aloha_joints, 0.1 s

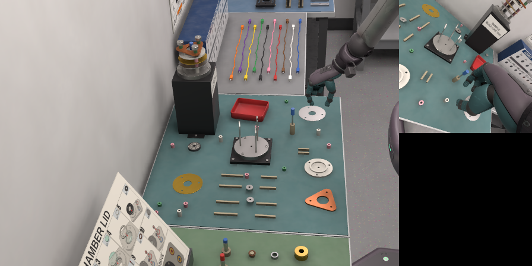R joints 57 17 14 135 90 21 -130, 364 -169 138, 0 0 -100, 100 0 0, 19, tips 15 23 125, 15 71 126, 6 43 74, -10 40 66, -21 39 59. Torso joints 755. Base. Camera 308 1378 1180, 23 -77 -60, -97 -23 -8
[1.002, 0.304, 0.250, 2.364, 1.572, 0.364, -2.264, 0.20, 0.015, 0.023, 0.125, 0.015, 0.071, 0.126, 0.006, 0.043, 0.074, -0.010, 0.040, 0.066, -0.021, 0.039, 0.059, 0.755, 0.000, 0.000, 0.000]

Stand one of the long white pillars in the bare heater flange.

[1.004, 0.309, 0.248, 2.362, 1.566, 0.369, -2.268, 0.21, 0.015, 0.023, 0.125, 0.015, 0.071, 0.126, 0.006, 0.043, 0.074, -0.010, 0.040, 0.067, -0.021, 0.039, 0.059, 0.755, 0.000, 0.000, 0.000]
